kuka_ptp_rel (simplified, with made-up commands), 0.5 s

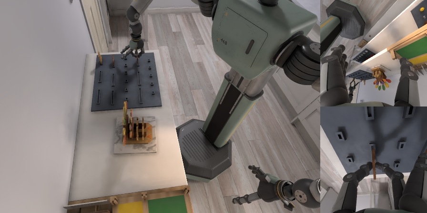R joints 60 95 -95 106 -59 -13 124, 278 -586 78, -5 -13 -99, 90 -43 1, 2, tips 0 -10 147, 23 101 130, 0 10 146, -23 103 128. L joints 92 102 -108 120 -63 13 -58, 333 409 184, 10 -41 -91, 97 24 0, 126, tips 0 76 145, 23 -74 147, 0 -74 147, -23 -74 147. Torso joints 837. Base. Camera 740 371 954, -34 -48 -81, -84 53 4

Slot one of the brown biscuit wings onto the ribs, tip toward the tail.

R: PTP_REL {A1 2.24, A2 0.10, A3 5.45, A4 10.78, A5 -8.79, A6 -3.07, A7 1.03}
R: GRIP(0.0)
